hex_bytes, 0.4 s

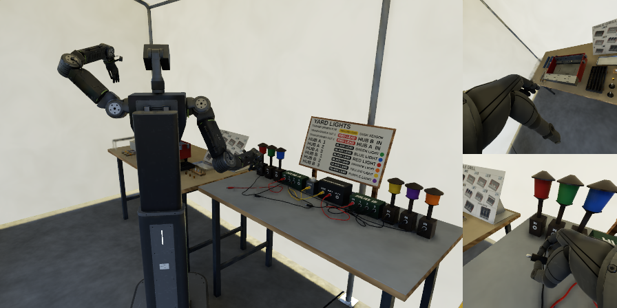R 128 652 1865, -39 84 38, 69 0 72, 3, tips 14 27 90, 16 47 92, 5 38 53, -8 36 47, -18 35 43. L -711 104 1958, 0 100 0, 11 0 -99, 81, tips 13 10 103, 18 -89 104, 3 -90 105, -11 -90 102, -24 -88 86. Base. Camera 1570, 0 28 96, 100 0 0

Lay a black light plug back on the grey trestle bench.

800800800800800800FFF8008008008008008008008008008008008008008008008017F88038008008000008008008008008008008008008008008008008008008008B08747E2
